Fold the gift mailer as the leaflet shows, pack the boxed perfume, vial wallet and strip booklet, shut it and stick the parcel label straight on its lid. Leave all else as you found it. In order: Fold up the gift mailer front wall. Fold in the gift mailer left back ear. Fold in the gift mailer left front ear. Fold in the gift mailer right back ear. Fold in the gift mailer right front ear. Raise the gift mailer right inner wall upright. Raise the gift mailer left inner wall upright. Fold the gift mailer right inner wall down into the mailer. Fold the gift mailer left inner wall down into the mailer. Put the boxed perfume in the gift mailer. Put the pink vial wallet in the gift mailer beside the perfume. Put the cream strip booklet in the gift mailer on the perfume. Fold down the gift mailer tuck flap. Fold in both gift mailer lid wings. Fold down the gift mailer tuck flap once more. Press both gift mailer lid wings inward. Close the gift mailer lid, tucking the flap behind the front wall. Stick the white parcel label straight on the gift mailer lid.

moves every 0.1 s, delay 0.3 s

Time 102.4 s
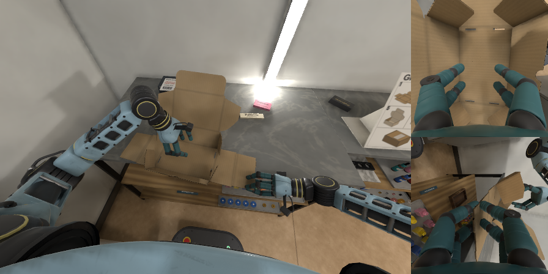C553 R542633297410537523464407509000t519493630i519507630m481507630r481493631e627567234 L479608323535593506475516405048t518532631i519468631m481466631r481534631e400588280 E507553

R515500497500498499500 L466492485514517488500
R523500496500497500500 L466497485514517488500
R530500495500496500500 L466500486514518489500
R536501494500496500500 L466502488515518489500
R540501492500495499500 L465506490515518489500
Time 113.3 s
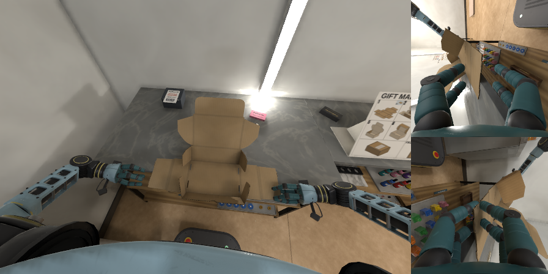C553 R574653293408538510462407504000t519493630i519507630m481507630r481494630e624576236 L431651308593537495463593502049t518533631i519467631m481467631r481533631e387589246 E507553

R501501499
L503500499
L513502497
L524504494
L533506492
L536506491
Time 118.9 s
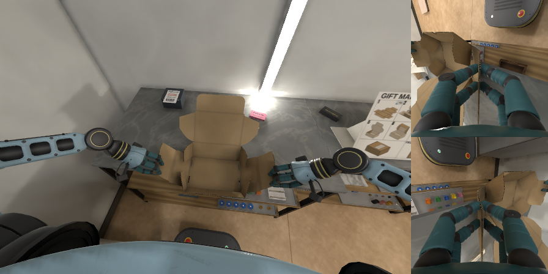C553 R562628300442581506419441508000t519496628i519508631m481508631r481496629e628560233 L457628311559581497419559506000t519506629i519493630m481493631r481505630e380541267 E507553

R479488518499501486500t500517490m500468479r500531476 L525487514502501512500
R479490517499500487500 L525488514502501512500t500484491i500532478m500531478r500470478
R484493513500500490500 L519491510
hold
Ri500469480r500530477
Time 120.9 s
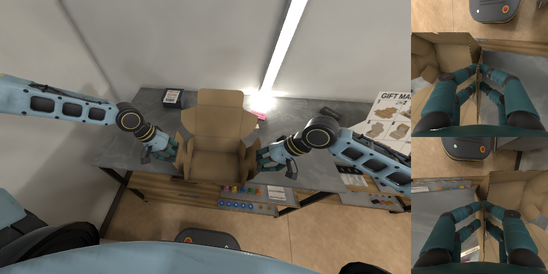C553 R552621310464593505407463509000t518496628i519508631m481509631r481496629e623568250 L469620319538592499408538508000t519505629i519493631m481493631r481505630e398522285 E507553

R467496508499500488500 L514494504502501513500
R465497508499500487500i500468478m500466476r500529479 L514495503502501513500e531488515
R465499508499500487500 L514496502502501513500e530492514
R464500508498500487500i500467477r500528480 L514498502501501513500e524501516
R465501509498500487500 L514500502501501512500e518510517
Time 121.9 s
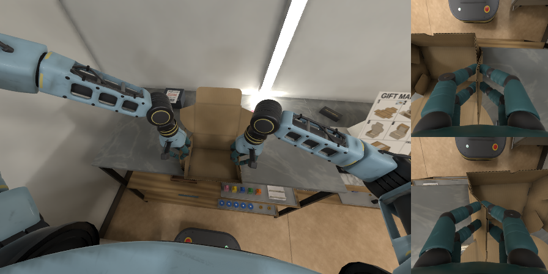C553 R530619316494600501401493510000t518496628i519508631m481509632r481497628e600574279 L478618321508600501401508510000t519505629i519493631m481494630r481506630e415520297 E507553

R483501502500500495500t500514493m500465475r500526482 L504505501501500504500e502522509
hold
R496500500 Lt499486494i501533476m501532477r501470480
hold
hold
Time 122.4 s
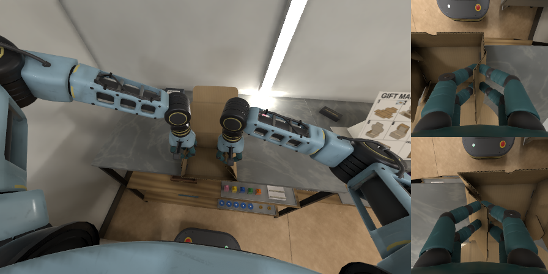C553 R522620317506600501401506511000t519496628i519508631m481509632r481497628e588573287 L481618322497600503401497510000t519505628i519493631m481493631r481505629e417529302 E507553

Rt500514494i500466476m500465474r500526483
R504500500500500503500t500508497i500479489m500478488r500515492 L494503500500501498500t500492496i500520488m500519489r500482490
R515499499500500505500t500501499i500498499m500498499r500501499 L484502500499501493500t500499499i500502499m500502499r500498499
R526498498501500507500t500498500i500502500m500502500r500498500 L473501500499501488500t500502500i500498500m500498500r500502500e460502479
R534498498501500508500t500496500i500504499m500504499r500496500 L466499499498500486500t500504501i500497500m500497500r500504500e452500471
R538499497502500508500t500490501i500510499m500509499r500489501 L464496499498500486500t500511501i500491499m500490499r500510500e453498467
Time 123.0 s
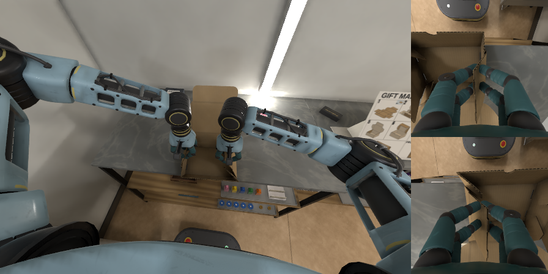C553 R522620317505600501401505511000t519496628i519509632m481510632r481497628e589574286 L481618322498600503401497510000t518505629i519492631m481492631r481506630e415530301 E507553

R541501496502500507500t500475502i500523499m500523498r500473502 L466492500498500487500t500522502i500476499m500476499r500525500e459497467
R540502492503500506500t500468502i500531499m500530499r500462501 L471486500499500490500t500528502i500473500m500473500r500534500e467495469
R537504486505500503500t500463501i500534499m500533499r500462501 L476479500i500479500r500532498
R529506478506500501500t500476501 L483474500i500489500m500489500r500514500e484491479
R517507471507500497500t500487500i500513500m500513500r500486500 L489469500500500501500i500496500r500501501
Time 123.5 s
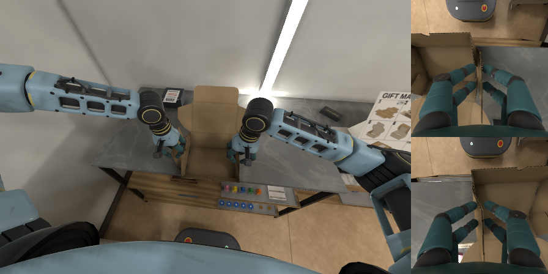C553 R535619317495600503401495511029t519478630i519524632m481525631r481480630e605573275 L469617322515599501402515510027t518521630i519477631m481477631r481522631e398529289 E507553

R506508465507500495500i500505500m500505500 L494467500500500503500
R499509462506500493500 L497466499500500504500r500496501
R496507466505501494500 L499470498500500504500
R496504477 L500480498
hold
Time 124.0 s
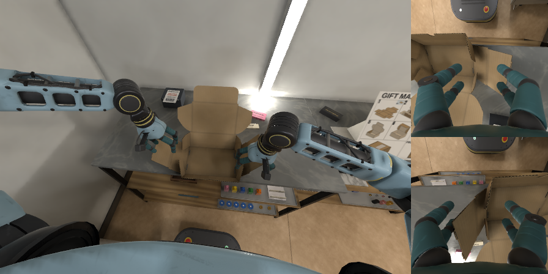C553 R543622307497599513401496510087t518448631i519552631m481552631r481448631e613573266 L463605322517599501402517510059t518538631i519462631m481462631r481539631e393525282 E507553

R499501495500500499500 L500496499
hold
hold
hold
hold
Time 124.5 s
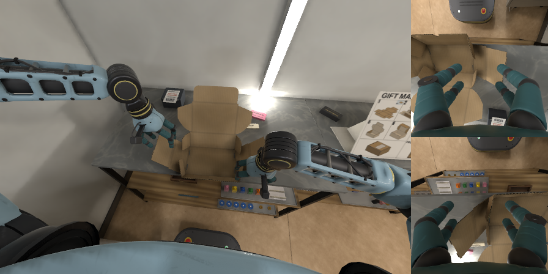C553 R542623301501599515401499511087t518448631i519552631m481552631r481448631e613574265 L463600322514599501402514510059t518538631i519462631m481462631r481539631e394523281 E507553

hold
R501500498
hold
hold
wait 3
L495499501501498501500
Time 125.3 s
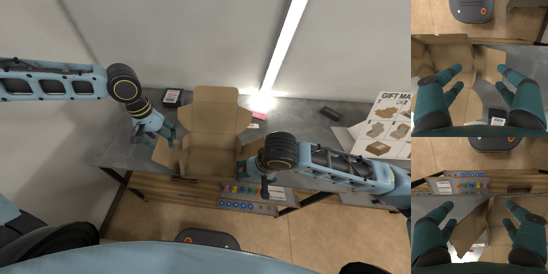C553 R543623301501599515401499511087t518448631i519552631m481552631r481448631e613574265 L463600322514599501402514510059t518538631i519462631m481462631r481539631e394523281 E507553

L487497505502496501500
L475495510503492502500e489501487
L462493514504488502500e485502480
L450492516505484503500e481503473
L441492516505481502500e477508467
L435494513504479501500e474515463
L434498510503477500500e474524462
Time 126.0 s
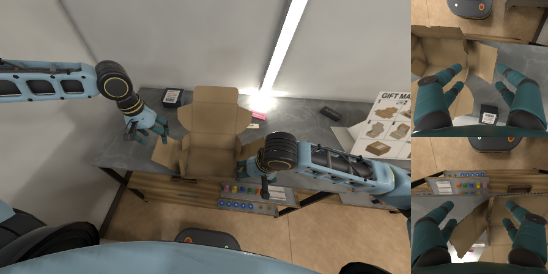C553 R543624301501599515401499511087t518448631i519552631m481552631r481448631e613574265 L453599326512599506401512500059t518538631i519462631m481462631r481538631e389524275 E507553

L437504505502477498500e475533463
R500500499 L446512500500478496500e478542467
L461520497499481493500e482551474
Re499498501 L480528496497485491500e488558484
L501532498496491490500e496562498
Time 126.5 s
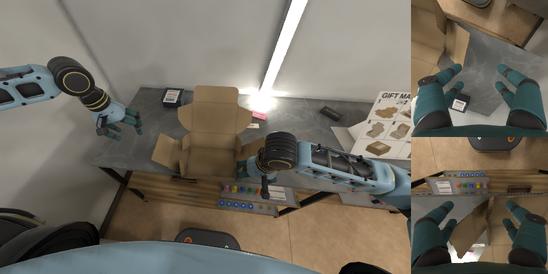C553 R543623301501599515401499511087t518448631i519552631m481552631r481448631e614574265 L427599330512598514406516469059t518538631i519462631m481462631r481538631e379535261 E507553

L522534500495497491500e504564511
L542532503495504492500e512563524
L559526506496510495500e521558538
L571519509498515498500e528547549
L576510510500518502500e534534555
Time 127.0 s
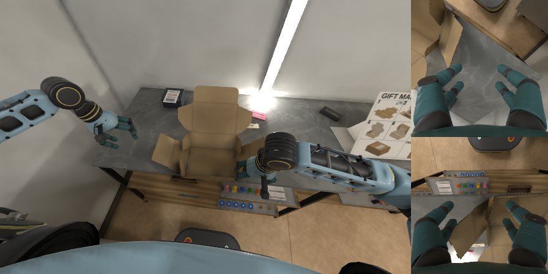C553 R543624301501599515401499511087t518448631i519552631m481552631r481448631e614574266 L428610330523597510412525459059t518538631i519462631m481462631r481538631e377558259 E507553

L576503509502520505500e537521558
L572496507505521509500e539508557
L564492506507521511500e539497554
L554489505508520513500e538489548
L544489505508517514500e535485541
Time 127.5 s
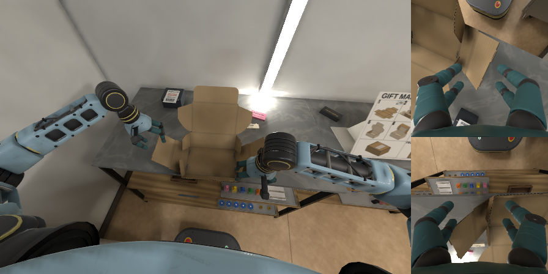C553 R543624301501599515401499511087t518448631i519552631m481552631r481448631e614574265 L455615334522598504405522479059t518538631i519462631m481462631r481538631e389571279 E507553

L534489504509514513500e531483533
L525490504508511511500
L517492503507508509500e519486518
L511494502504506506500
hold
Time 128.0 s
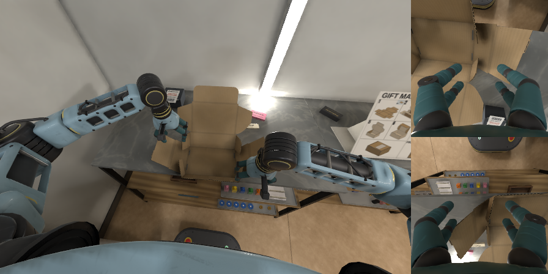C553 R543624301501599515401499511087t518448631i519552631m481552631r481448631e613574265 L471611336506599510400506503059t518538631i519462631m481462631r481538631e402567294 E507553

hold
L500499499
hold
hold
R497501499503502500500t500507500i500493500m500493500r500508500 L498505500500503498500t500493500i500507500m500507500r500493500
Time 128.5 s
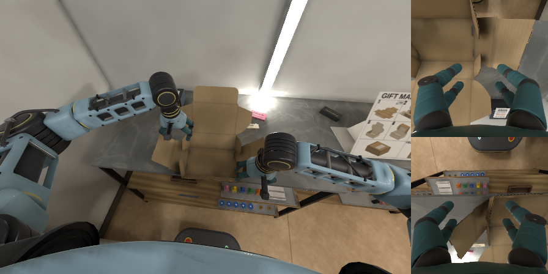C553 R543624301501599515401499511087t518448631i519552631m481552631r481448631e613574265 L474610337501599514400500508059t518538631i519462631m481462631r481538631e405564297 E507553

R494502499506504500500t500512500i500488500m500488500r500513500 L496511502499507495500t500488500i500512500m500512500r500488500
R491504499509505501500t500512500i500488500m500488500r500513500 L494515503499510494500t500488500i500512500m500512500r500488500
R490504499511506501500t500512500i500488500m500488500r500512500 L493517504499512493500t500497499i500504499m500504499r500496499
R490505500511506501500t500512500i500488500m500488500r500512500 L493518504499512492500t500490497i500516496m500515496r500484496
R490505501511506501500t500512500i500488500m500488500r500512500 L493519504498512492500t500496499i500505499m500505499r500495499
R492507502511506501500t500511500i500488500m500488500r500512500 L493520503498512492500t500490498i500514497m500514497r500485497
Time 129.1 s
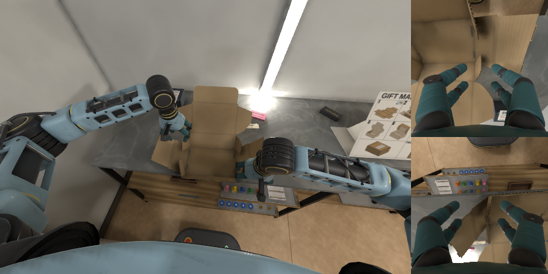C553 R540625301501597524401497516059t519463631i519538631m481539631r481462631e613575265 L473615338509599512402506518038t518527631i519473631m481473631r481528631e402566295 E507553

R492509503511506501500t500505500i500495500m500495500r500505500 L494521503498512493500t500500501i500501501m500501501r500499501
R494512506511506501500t500504500i500495500m500494500r500505500 L495524503499511494500t500503502i500495502m500496502r500504502
R495515508511506501500t500503499i500495499m500495499r500504499 L498526503499509495500t500505502
R498518510510505501500t500507499i500490498m500490498r500510498 L501529502499506496500
R499519512510505501500t500502499i500497499m500497499r500503499 L504529501500504497500
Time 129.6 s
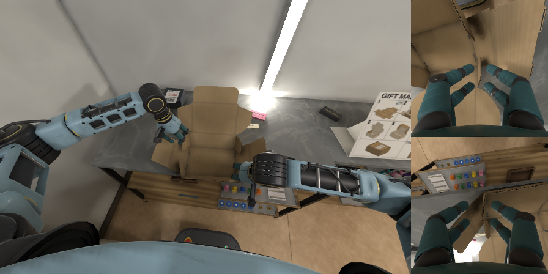C553 R537628303502593536403494523037t519475631i519527631m481527631r481474631e610579266 L471622340519598507407516532023t518521630i519482630m481481630r481519630e399569291 E507553

R501521513509505501500t500498500i500501500m500501500r500499500 L505530501
R502520512508505501500t500497501i500503501m500503501r500496501 L506528500
R502515508506503501500 L504521500
hold
L501504499
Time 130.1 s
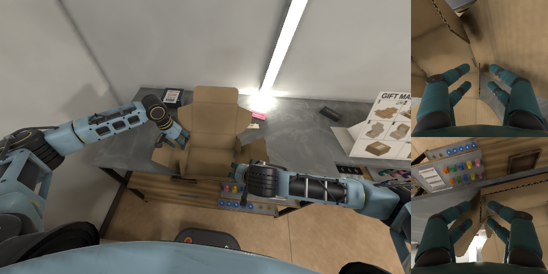C553 R537635308504588547405489529030t519477631i519523630m481523631r481477630e609583265 L472634341523597505409519537031t518524631i519476631m481477631r481523631e400573290 E507553

hold
R500500500
hold
Rt500506500i500495500m500495500r500504500
hold
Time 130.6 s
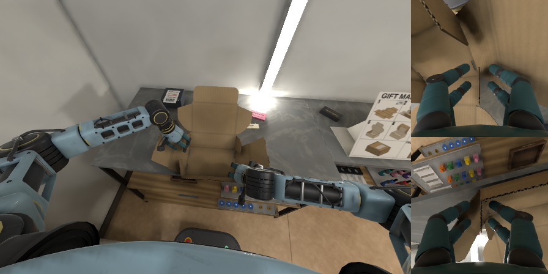C553 R537637309504587550405488530032t519476631i519524631m481524631r481476631e609584264 L473637341523597506409519537031t518524631i519476631m481477631r481523631e401574290 E507553

Rt500506500i500495500m500495500r500504500
Rt500506500i500495500m500495500r500504500
Rt500506500i500495500m500495500r500504500
Rt500506500i500495500m500495500r500504500
Rt500506500i500495500m500495500r500504500
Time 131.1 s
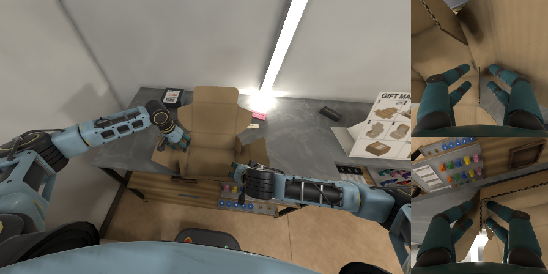C553 R537637309504587550405488530019t519483631i519519631m481519631r481480631e609584264 L473637341523597506409519537031t518524631i519476631m481477631r481523631e401574290 E507553

Rt500506500i500495500m500495500r500504500
Rt500506500i500495500m500495500r500504500
Rt500505500i500495500m500495500r500504501
Ri500495500m500495500r500504501
Rt500501499i500500499m500495500r500504500
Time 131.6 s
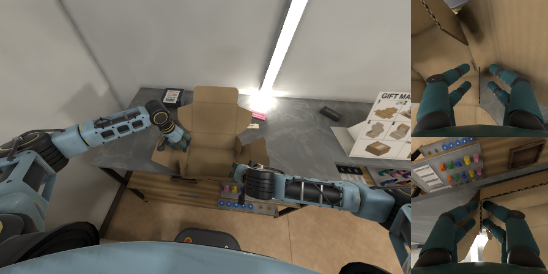C553 R537637309504587550405488530002t518493632i519511631m481511631r481486631e609584264 L473637341523597506409519537031t518524631i519476631m481477631r481523631e401574290 E507553

Rt500501499m500495500r500506500
Ri500501499r500506499
Rt500505498i500493498m500494497r500506498
Rt500513493i500480491m500481489r500518490
Rt500520488i500470482m500470479r500528481
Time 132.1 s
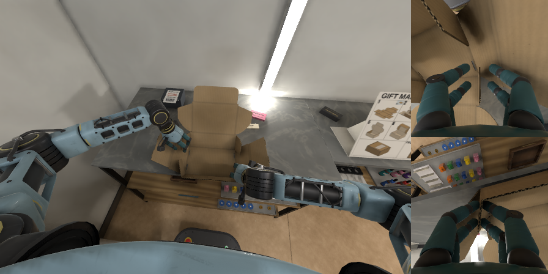C553 R537637309504587550405488530002t518494631i519511631m481507632r481491632e609584264 L473637341523597506409519537031t518524631i519476631m481477631r481523631e401574290 E507553

Rt500522487i500468479m500468477r500532478
Rt500521487r500531479
Rr500530479 Lm500508500r500492500
Lm500513496r500487496
Lm500513496r500487496
Lm500513496r500487496
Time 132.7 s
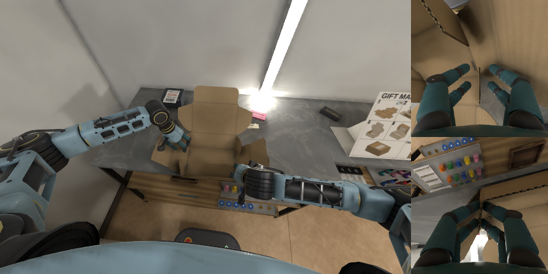C553 R537637309504587550405488530000t519496630i519509630m481505631r481493631e609584264 L473637341523597506409519537031t518524631i519476631m481477631r481523631e401574290 E507553

Lm500512495r500488495
Lm500512494r500488494
Lm500512494r500488494
Lm500512494r500488494
hold
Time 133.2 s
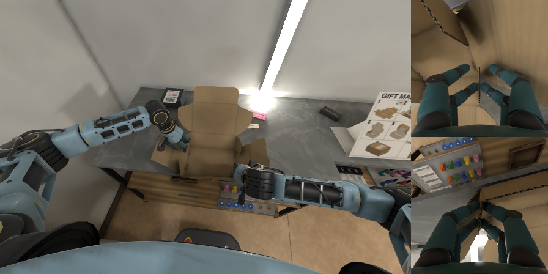C553 R537637309504587550405488530000t519496630i519509630m481505631r481493631e609584264 L473637341523597506409519537031t518524631i519476631m481493627r481507627e401574290 E507553

hold
R501500502495498499500 L503498498501497502500
R501501506490495498500 L505498496502493504500
R500501509485493497500 L508497495502490506500
R499501511483492498500 L510498495502488507500
R498501511482492498500t500520488m500468477 L511498496502487507500
R498502511482492499500 L511499497502487508500e514500511
R498502511482492499500 L511499497502487508500
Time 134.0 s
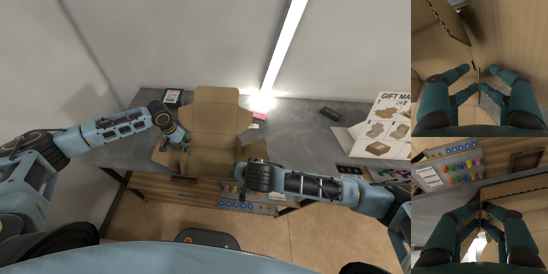C553 R537638311504592539403494525000t519496630i519509630m481505631r481493631e608582267 L475636340518598509406514530031t518524631i519476631m481493627r481507627e403575292 E507553

R498503511482491500500 L511499497502488508500
R498504511483491500500 L510500493502489507500
R498505510483491500500 L508501491502491506500
R498505509485492500500 L505504488501493504500
R498505507488494501500 L502506486
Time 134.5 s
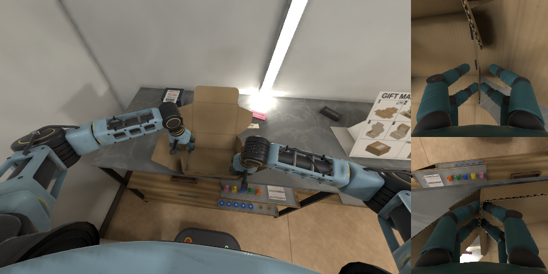C553 R536639315502598518401499516000t519496630i519509630m481505631r481493631e604580273 L478636339507599513401505515031t518524631i519476631m481493627r481507627e408575296 E507553

R499504505492496501500 L500509485
L499511484
L499512483
L499513484
L499509489
